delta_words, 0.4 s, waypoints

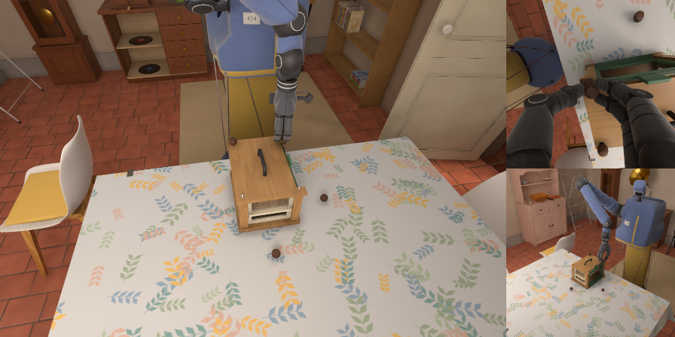R 99 587 717, -1 100 0, -6 0 -100, 15, tips 0 -21 176, 15 15 176, -15 17 177. Base. Camera 785, 0 73 68, 100 0 0

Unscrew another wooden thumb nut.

R right 1 up 1 near 1 ccw 8 open 9t500496500i500505500m500506500 B500500500
